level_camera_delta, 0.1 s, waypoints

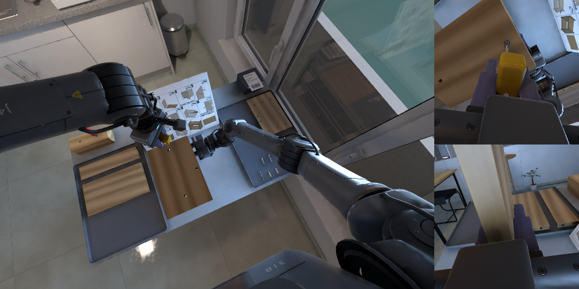R -159 754 212, -92 -2 -40, -40 0 92, 20. L -175 539 203, 0 100 1, 31 -1 95, 26. Base. Camera 960, 0 94 33, 100 0 0

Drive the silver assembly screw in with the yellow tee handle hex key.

R500500501500499499480 L500498500499502500475 B500500500
